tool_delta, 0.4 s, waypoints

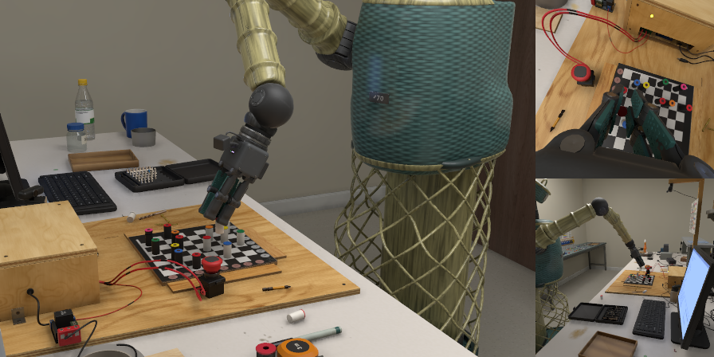R -95 440 1245, -45 86 -22, -43 0 90, 16. Camera 562, 0 29 96, 100 -1 0

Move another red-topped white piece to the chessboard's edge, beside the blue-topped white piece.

R478500538500500500495
